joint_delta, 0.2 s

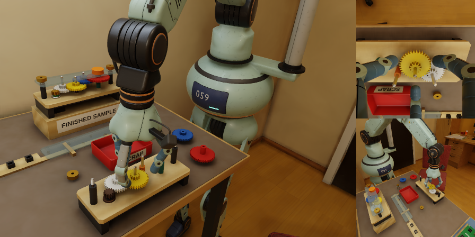R joints -12 48 78 -2 48 53, 577 123 87, -1 -1 -100, 77 -63 0, 60, tips 0 -38 146, 33 19 146, -33 19 146. Torso joints 304. Base. Camera 902 434 452, -73 -49 -48, -60 80 10

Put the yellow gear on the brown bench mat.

R500516500500483500502t500499501i501501500m499501501 B500500500
